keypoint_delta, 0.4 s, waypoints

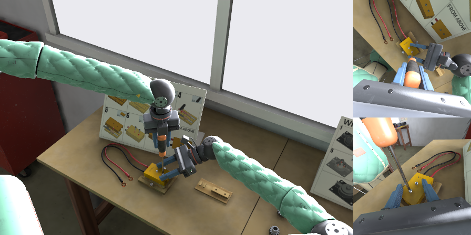R -44 945 791, -89 40 -20, -22 0 98, 50. L -40 790 784, 1 100 0, 98 -1 18, 29. Base. Camera 1858, 1 65 76, 100 -1 0

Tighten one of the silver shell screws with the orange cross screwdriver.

R500501499500502500500502500 L502499499480500517515499484 B500500500
